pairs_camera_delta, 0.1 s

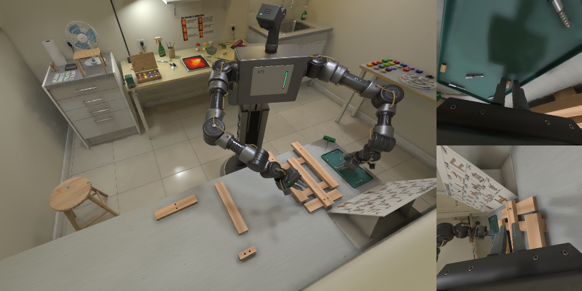R 402 198 944, 83 43 36, -55 75 36, 12. L 722 131 1172, -27 47 84, -63 58 -52, 14. Base. Camera 975, -2 -69 -73

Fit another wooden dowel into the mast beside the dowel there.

R: position x=+0 y=+0 z=+0 grip=+1 | L: position x=+0 y=+1 z=+1 rotation rx=-0.1 ry=+0.0 rz=+0.0 | base forward=+0 left=+0 turn_left=+0.0
